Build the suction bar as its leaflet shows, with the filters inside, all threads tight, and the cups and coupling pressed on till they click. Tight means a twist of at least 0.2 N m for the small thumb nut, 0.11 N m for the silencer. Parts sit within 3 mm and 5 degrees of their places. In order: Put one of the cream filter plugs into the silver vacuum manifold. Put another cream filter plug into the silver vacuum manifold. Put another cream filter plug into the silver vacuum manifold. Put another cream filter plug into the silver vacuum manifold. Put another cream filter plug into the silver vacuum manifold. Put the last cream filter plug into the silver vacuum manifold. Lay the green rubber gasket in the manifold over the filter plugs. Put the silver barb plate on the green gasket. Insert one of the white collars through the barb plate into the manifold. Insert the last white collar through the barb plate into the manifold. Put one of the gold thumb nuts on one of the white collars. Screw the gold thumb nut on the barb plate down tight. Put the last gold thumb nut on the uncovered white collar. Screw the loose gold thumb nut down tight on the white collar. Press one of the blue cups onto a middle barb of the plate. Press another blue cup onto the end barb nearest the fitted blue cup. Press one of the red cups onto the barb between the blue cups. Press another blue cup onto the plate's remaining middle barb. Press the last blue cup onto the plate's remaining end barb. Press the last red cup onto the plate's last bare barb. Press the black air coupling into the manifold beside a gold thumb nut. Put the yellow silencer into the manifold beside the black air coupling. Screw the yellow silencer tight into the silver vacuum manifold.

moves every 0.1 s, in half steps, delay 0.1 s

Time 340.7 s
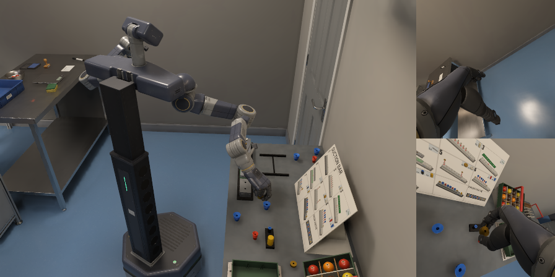C534 R551749512500600500581499441018t515531624i523563625m506565625r490543556l478542551e538704602 L382710757500600500500500400096t515512623i521394624m504394625r487393622l472396602e324699695

R529502602e473500609
R529502602e463498607
R528504601e455496603
R528504601e448492599
R528504601e442488594
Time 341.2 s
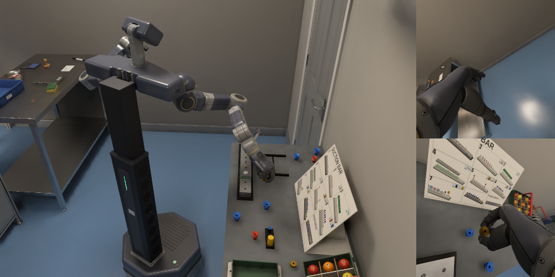C534 R560750540500600500581500441018t515531624i523563625m507565625r490543556l478542551e527704631 L382710757500600500500500400096t515512623i521394624m504394625r487393622l472396602e324699695

R529506600e436486585
R529506600e433484578
R529508602e430482569
R526510602501500502500e429482562
R522510603e428480555
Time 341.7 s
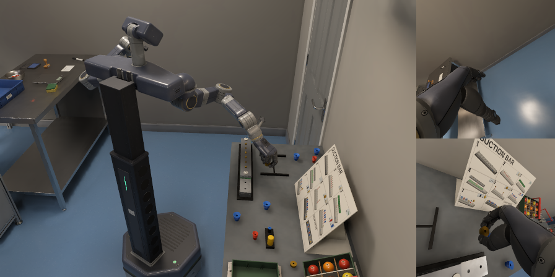C534 R567753569500600500581500441018t515531624i523563625m507565625r490543556l478542551e508699652 L382710757500600500500500400096t515512623i521394624m504394625r487393622l472396602e324699695

R512508604e424478550
R500510603e419482544
R486512603e414484538
R477514601500502500500e410486531
R470514599e409488524
